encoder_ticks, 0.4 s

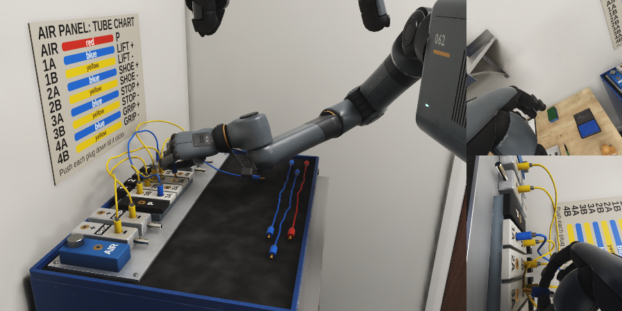R joints 8 51 -35 107 -28 -44 35, 618 -293 72, 58 -52 -63, 80 50 32, 1, tips 18 33 108, 25 56 109, 6 45 63, -14 43 57. L joints 71 128 -44 114 -63 73 -164, 421 331 441, 0 0 -100, -100 0 0, 96, tips 17 13 122, 29 -106 123, 6 -107 125, -18 -107 121. Torso joints 795. Base. Camera 460 652 453, 1 -94 -35, -100 -1 0
2134,2625,1646,3261,1733,1547,2450,1,18,33,108,25,56,109,6,45,63,-14,43,57,2857,3504,1546,3341,1328,2877,177,96,17,13,122,29,-106,123,6,-107,125,-18,-107,121,795,0,0,2048

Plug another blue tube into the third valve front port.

2130,2621,1649,3256,1720,1554,2457,0,19,38,106,25,53,108,6,45,65,-14,42,59,2857,3504,1546,3341,1328,2877,177,96,17,13,122,29,-106,123,6,-107,125,-18,-107,121,795,0,0,2048
